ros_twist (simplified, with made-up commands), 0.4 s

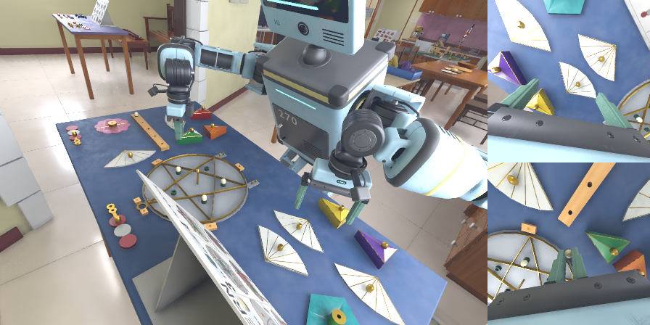R 486 -201 72, 0 0 -100, -64 -76 0, 13. L 381 308 109, 0 0 -100, 57 -82 0, 110. Base. Camera 811 449 495, -58 -57 -58, -76 63 14

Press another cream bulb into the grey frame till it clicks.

right_twist: {linear: {x: -0.048, y: 0.243, z: -0.001}, angular: {x: -0.01, y: 0.00, z: 0.00}}
right_gripper: {position: 0.000}
left_twist: {linear: {x: 0.000, y: 0.000, z: 0.000}, angular: {x: 0.00, y: 0.00, z: 0.00}}
left_gripper: {position: 0.110}
cmd_vel: {linear: {x: 0.000, y: 0.000}, angular: {z: 0.000}}
